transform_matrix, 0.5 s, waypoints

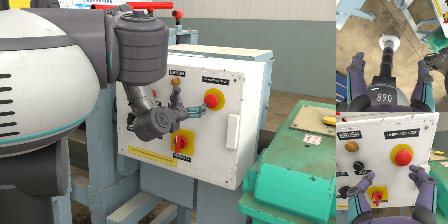R 294 -353 1055, 70 -71 0, -71 -70 0, 56, tips 0 -34 96, 8 33 97, -8 33 97. L 275 -23 1220, 0 0 -100, 0 -100 0, 83, tips 0 50 96, 8 -49 97, -8 -49 97. Camera -440 -129 1280, 93 -21 -30, -21 -98 2
right matrix: 0.003 -0.712 0.702 0.294 0.001 -0.702 -0.712 -0.353 1.000 0.003 -0.001 1.055; gripper: 0.056; thumb: 0.000 -0.034 0.096; index: 0.008 0.033 0.097; middle: -0.008 0.033 0.097
left matrix: 1.000 0.002 0.001 0.275 0.002 -1.000 0.000 -0.023 0.001 0.000 -1.000 1.220; gripper: 0.083; thumb: 0.000 0.050 0.096; index: 0.008 -0.049 0.097; middle: -0.008 -0.049 0.097

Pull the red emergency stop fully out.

right matrix: 0.003 -0.713 0.701 0.284 0.002 -0.701 -0.713 -0.381 1.000 0.004 -0.001 1.063; thumb: 0.000 -0.035 0.096
